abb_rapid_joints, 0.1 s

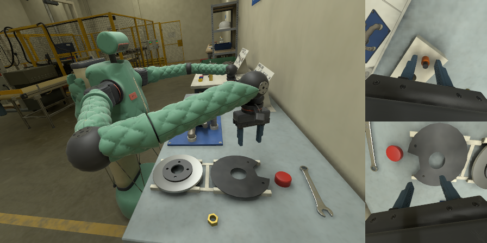R joints 91 59 -83 94 -90 98 -75, 820 -430 165, 1 -1 -100, -94 -34 0, 60. L joints 81 58 -81 101 86 -92 -20, 787 368 56, 0 0 -100, -89 -45 0, 40. Torso joints 547. Base. Camera 729 -973 535, -24 86 -45, 97 21 -12
T_ROB_R: MoveAbsJ [91.2,58.5,-82.5,93.9,-89.9,97.9,-74.6], vmax, fine, tool0;
T_ROB_R: g_MoveTo 59.7;
T_ROB_L: MoveAbsJ [81.3,57.8,-81.1,101.1,85.6,-92.1,-20.4], vmax, fine, tool0;
T_ROB_L: g_MoveTo 40.0;
Set_torso [546.7];
Set_base [0.0,0.0,0.0];

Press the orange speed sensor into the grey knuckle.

T_ROB_L: MoveAbsJ [81.0,57.8,-81.1,101.0,85.4,-91.9,-20.5], vmax, fine, tool0;
Set_base [0.1,0.0,0.0];
